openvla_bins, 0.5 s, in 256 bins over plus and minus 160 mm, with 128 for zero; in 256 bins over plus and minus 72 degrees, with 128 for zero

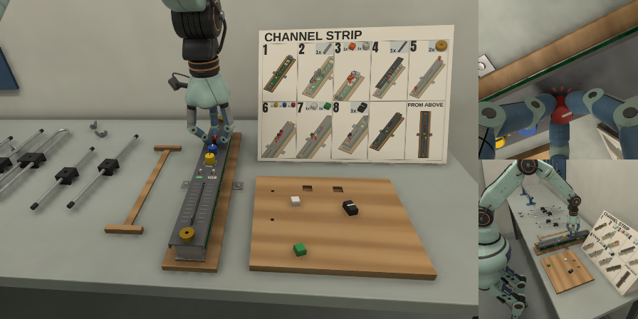R -57 -47 689, 7 82 56, 88 -31 36, 11, tips 0 -11 145, 13 8 146, -13 9 145. Base. Camera 404, -5 -83 -56

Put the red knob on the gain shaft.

128 131 129 128 128 128 26 128 128 129 128 128 128 128 128 128 128 128 128
